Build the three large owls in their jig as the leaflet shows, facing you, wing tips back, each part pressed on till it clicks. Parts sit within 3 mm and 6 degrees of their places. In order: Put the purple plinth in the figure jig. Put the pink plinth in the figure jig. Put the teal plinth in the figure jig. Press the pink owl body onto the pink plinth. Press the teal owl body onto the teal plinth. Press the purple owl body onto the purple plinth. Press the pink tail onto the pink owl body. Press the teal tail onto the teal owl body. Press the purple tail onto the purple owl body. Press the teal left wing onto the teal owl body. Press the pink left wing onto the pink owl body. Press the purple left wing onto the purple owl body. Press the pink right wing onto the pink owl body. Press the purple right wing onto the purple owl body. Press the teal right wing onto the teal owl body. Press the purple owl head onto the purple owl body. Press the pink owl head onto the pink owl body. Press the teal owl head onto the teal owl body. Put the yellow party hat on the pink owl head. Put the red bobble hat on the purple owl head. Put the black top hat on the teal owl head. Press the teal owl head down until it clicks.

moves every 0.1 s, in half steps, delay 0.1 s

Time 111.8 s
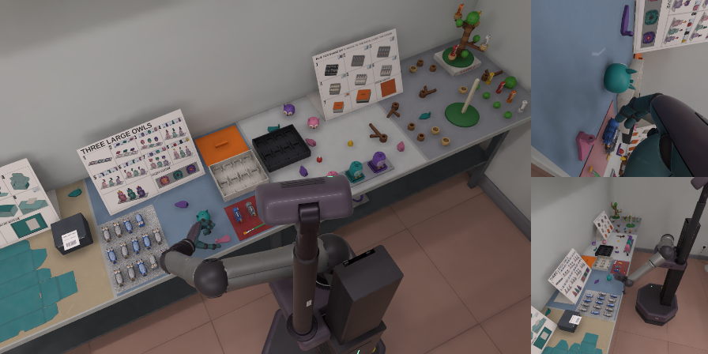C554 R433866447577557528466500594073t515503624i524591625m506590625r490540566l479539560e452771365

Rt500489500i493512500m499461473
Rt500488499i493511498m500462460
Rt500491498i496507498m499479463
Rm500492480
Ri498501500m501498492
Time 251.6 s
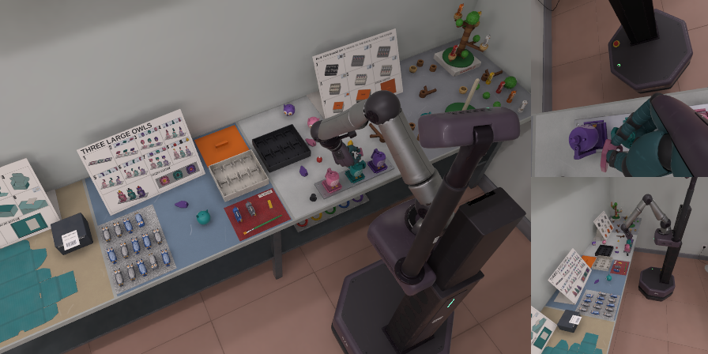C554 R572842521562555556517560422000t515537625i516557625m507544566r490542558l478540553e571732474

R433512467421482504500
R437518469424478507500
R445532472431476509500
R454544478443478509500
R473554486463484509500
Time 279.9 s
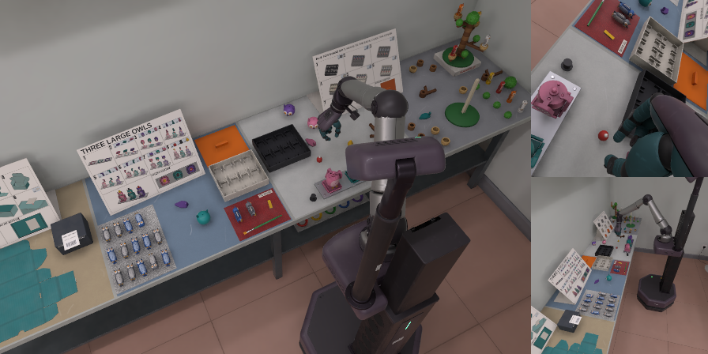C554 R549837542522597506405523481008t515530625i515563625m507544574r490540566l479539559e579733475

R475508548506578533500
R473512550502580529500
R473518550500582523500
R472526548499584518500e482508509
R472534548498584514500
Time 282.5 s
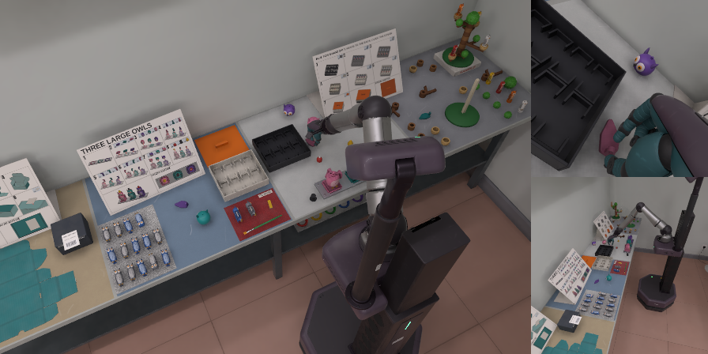C554 R534872564500600500453500588008t515530625i515563625m507544574r490540566l479539559e572753490

R502508499
hold
hold
hold
Rt500506500i500495500
hold
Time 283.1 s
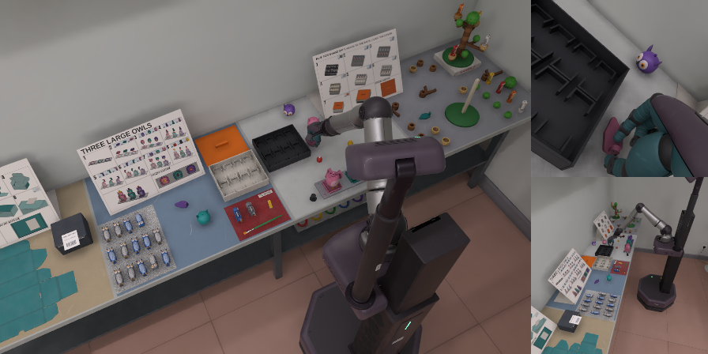C554 R534874564500600500452500588008t515530625i515563625m507544574r490540566l479539559e573754491

Rt500506500i501495500
Rt500505500i501495500
Rt500505500i501495500
Rt500505500i500495500
Rt500504498i500496498
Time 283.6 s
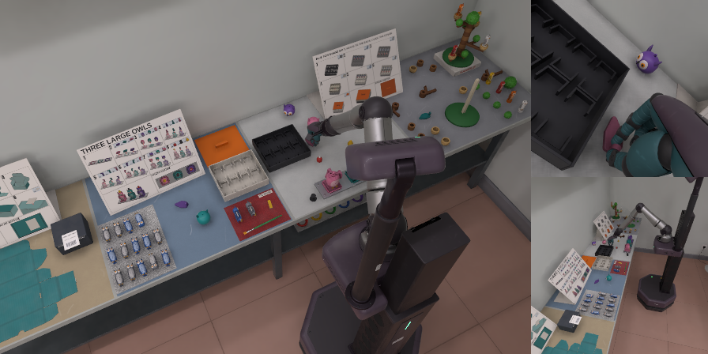C554 R534874564500600500452500588000t515538625i516557626m507544574r490540566l479539559e573754491

Rt501509496i501491496m500500498r500501498l500501498
Rt502514494i503486494m500500497r500500497l501500497
Rt502514495m500500497l501501497
Rm500500497r500500497l501501498
R500496497m500500497r500500497l500500498
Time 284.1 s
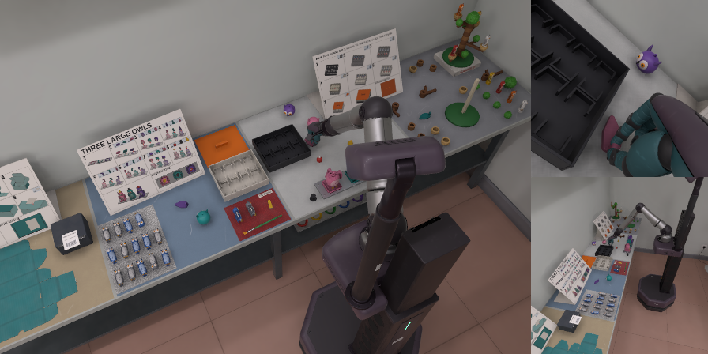C554 R534874564500600500452500588000t515539624i517555625m507544571r491540563l479539556e573754491

R500492497m500500497l500500498
R500482497m500500497r500500497l500500498
R502474499
R502460499m500500497r500501497l500501498
R502450499
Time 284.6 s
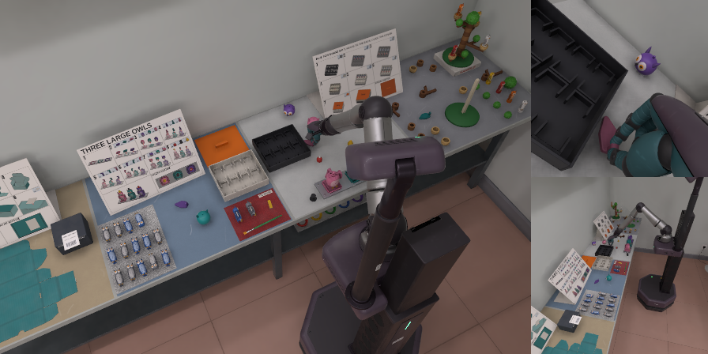C554 R534871564500600500452500588000t515539624i518554625m507544567r491540559l479540553e571751489

R499448498m500500497r499501498l500501498
R502456499
R502472499
R502484499t503514495m500501499r500501499l500501499
hold
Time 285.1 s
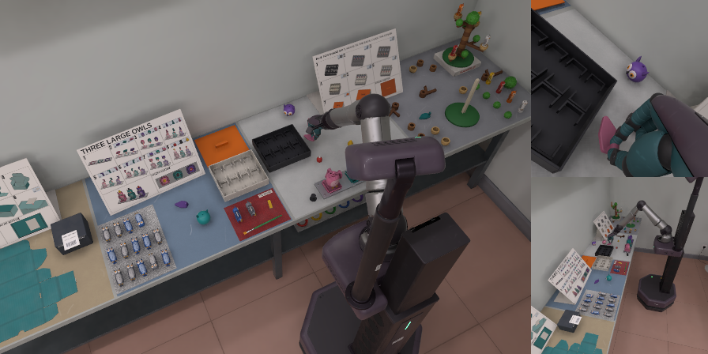C554 R535863564500600500453500588000t515539624i518554625m507544563r490541557l478541551e568745485

hold
hold
R510500500503490500500
R518500501505480503500
R532504502509468505500
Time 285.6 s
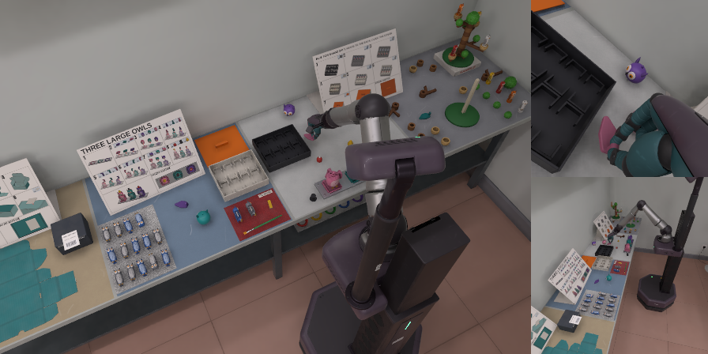C554 R535863564500600500452500588000t515539624i518555625m507545563r490542556l478542551e569745485

R539510504513460507500t504514495r500501500e635544518
R538528506513464507500e626562520
R529548505511472507500e601574522
R515554503e567570521
R507550499e539556517
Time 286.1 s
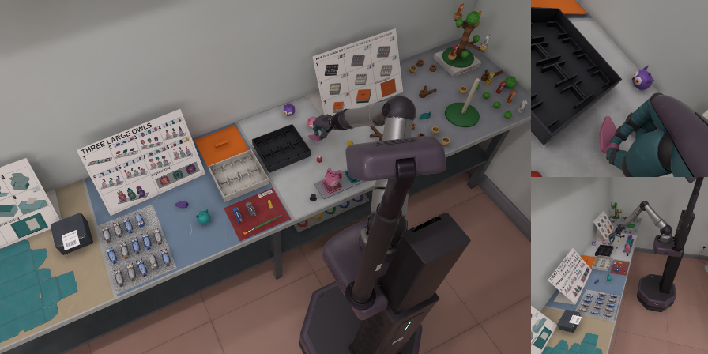C554 R541868566496600507432492573000t516539624i518555625m507545563r490543556l478542551e594757490

R502532499e519534511
R502516499501500502500e508518507
hold
hold
hold
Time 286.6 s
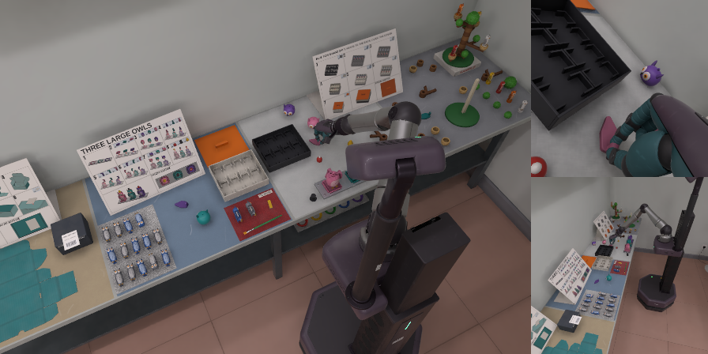C554 R542874566494600508431490572000t516539624i518555625m507545563r490543556l478542551e597761491

hold
Rt501507498i500494498
Rt500499500i500499500
Rt500498500i500502500
Rt500496500i500504500
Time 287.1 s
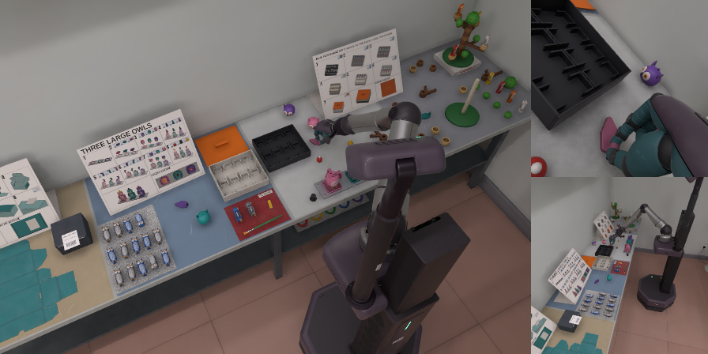C554 R542874566494600508431490572000t516539624i517555626m507545563r490543556l478542551e597761491

Rt500492500i499508500m500500502r500499502l500499501
Ri498508500m500497504r500497503l501497503
Rt499495500i498505500m500499507r500498506l500498504
Rm500500504l501498504
Rm500500503r500500503l500499505
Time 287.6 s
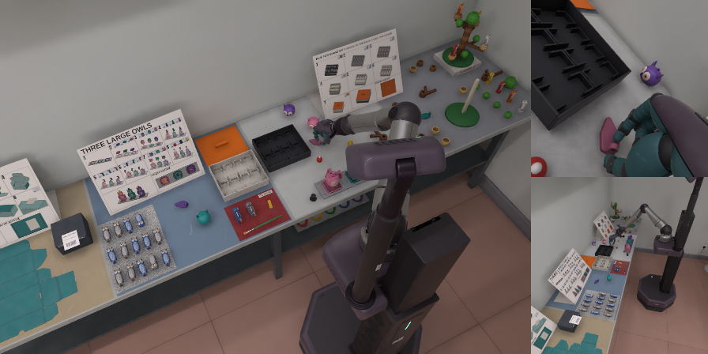C554 R542874566494600508431490572009t516530624i515564626m507543568r490540561l478540554e597761491

Rm499500502r500500502
R500486497r500500502l500501503
R500462497m500500502r500500502l501500502
R500434497507494502500m500500502r500500502
R501410494518484506500m500500502r500500502
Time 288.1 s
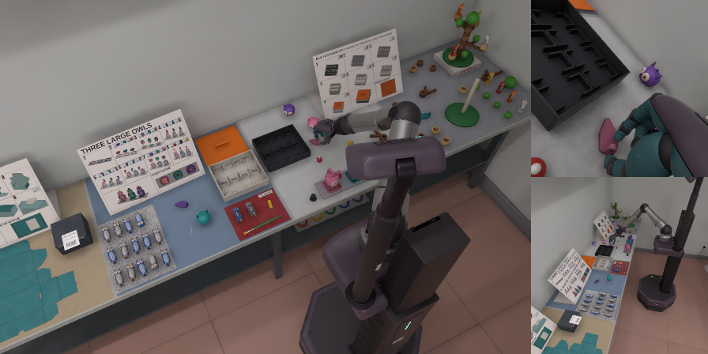C554 R542871566494600508431490572009t515530624i515565626m506543571r490540564l479539559e596758490

R504408492533472512500m500500502
R505420491546460517500m500500502
R507440489558454518500
R508454494564450516500m500501501
R509464495567448513500m500501501
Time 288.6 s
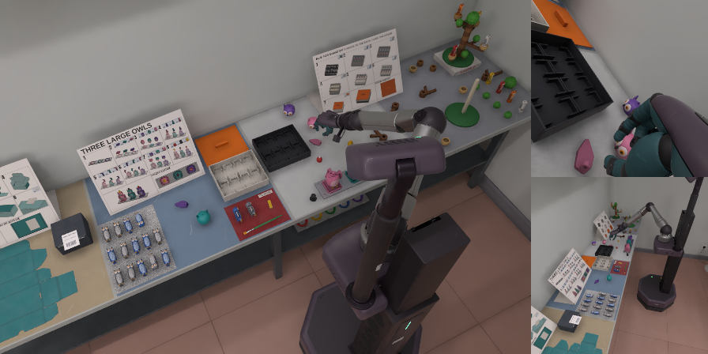C554 R541857565483595527420471553009t515530624i515565626m506543573r490540566l479539560e618763483

R509474495569448509500
R506484495568446505500
R505492493566446499500e538598480
R503498495561442490500e509560495
R505502496556440481500
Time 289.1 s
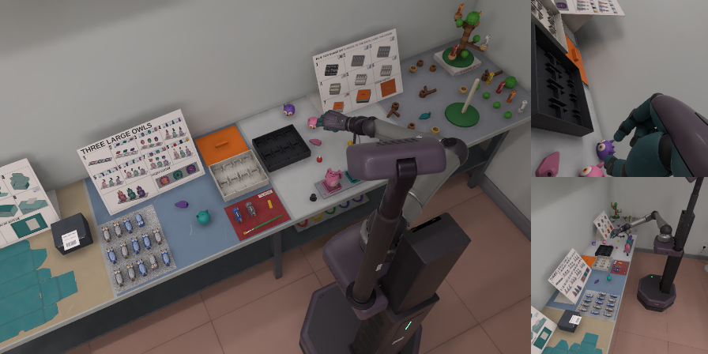C554 R542851565463574556412453502009t515530624i515565626m506544574r490540566l479539560e637789475

R503506498549438471500
R503508498538436465500
R502512499528434458500
R500518500518432455500
R500530503508432455500
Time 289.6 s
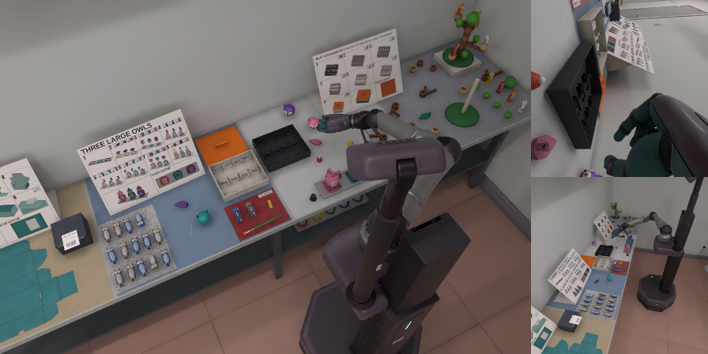C554 R542852565449562559416478451009t515530624i515565626m506544574r490540566l479539560e632789480

R500544503500436459500
R500556503497448464500
R500560500496466475500
R499552498497482487500
R500532497498492494500
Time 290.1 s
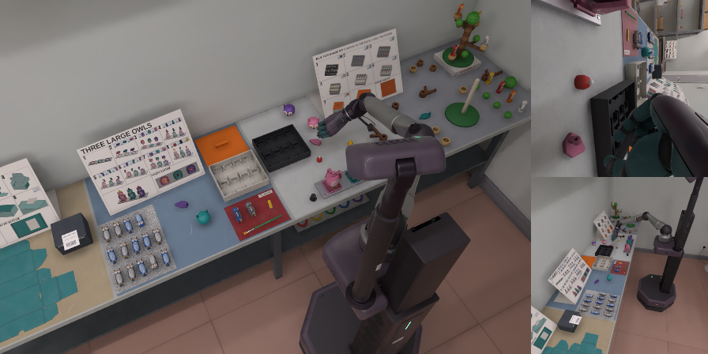C554 R542861565447575539440499420009t515530624i515565626m506544574r490540566l479539560e613788492

hold
hold
R499500498
hold
R499502498500502500500
R499510496502512499500
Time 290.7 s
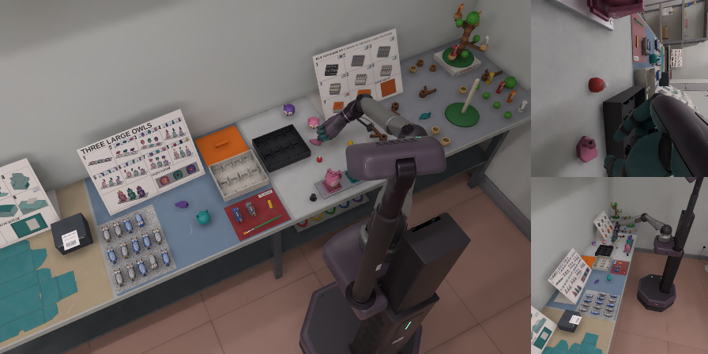C554 R542865565447577537443500418009t515530624i515565626m506544574r490540566l479539560e610791494

R498522494502522499500
R498530494502524499500
R496532495500520500500
R498532497
R499528498
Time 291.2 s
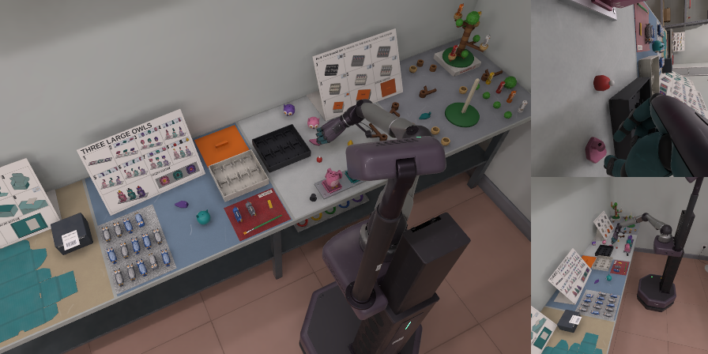C554 R542870565452577543434500425009t515530624i515565626m506544574r490540566l479539560e613790492

R500526497
R500522497
R500516497
R499508498
hold
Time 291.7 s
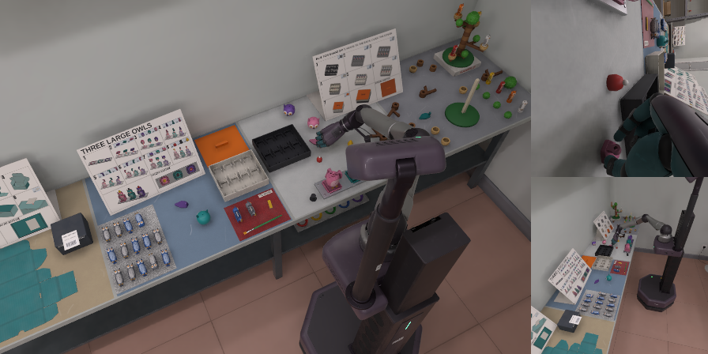C554 R542875565453577544432500427009t515530624i515565626m506544574r490540566l479539560e613794492

hold
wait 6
Rt500505500i501494500
hold
Rt500505500i501494500
Rt500505500i500499500
